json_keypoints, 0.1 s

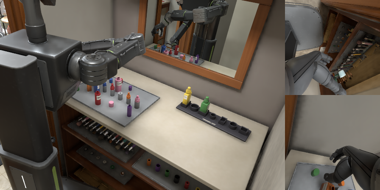R 417 100 947, 1 0 -100, 74 67 0, 40, tips 12 13 104, 20 65 105, 6 66 105, -8 34 56, -18 33 50. L 147 115 714, 64 -73 22, -5 25 97, 81, tips 13 10 103, 18 -89 104, 3 -90 105, -11 -90 102, -24 -88 86. Base. Camera -605 -594 1621, 80 23 -56, 32 -94 8
{"right": {"points": [415.9, 100.9, 1066.6, 394.4, 80.3, 946.6, 438.7, 120.5, 946.7], "thumb": [12.2, 13.2, 104.2], "index": [20.3, 65.5, 104.9], "middle": [5.6, 65.8, 105.1], "ring": [-8.3, 33.9, 55.6], "little": [-17.7, 33.2, 49.9]}, "left": {"points": [69.3, 203.2, 687.0, 144.0, 127.9, 762.4, 149.2, 102.8, 665.1], "thumb": [12.7, 10.3, 103.3], "index": [17.7, -89.0, 104.3], "middle": [3.3, -89.5, 105.3], "ring": [-10.5, -90.1, 102.1], "little": [-23.6, -87.9, 85.7]}, "base": [0.0, 0.0, 0.000]}

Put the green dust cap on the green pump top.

{"right": {"points": [415.2, 102.0, 1049.6, 393.7, 81.6, 929.5, 437.9, 121.6, 929.6], "thumb": [11.9, 13.1, 104.2], "index": [20.3, 64.8, 104.8], "middle": [5.6, 65.5, 105.0], "ring": [-8.4, 34.0, 55.7], "little": [-18.2, 33.3, 49.2]}, "left": {"points": [69.5, 203.3, 686.9, 144.1, 128.1, 762.3, 149.3, 102.9, 665.1]}}
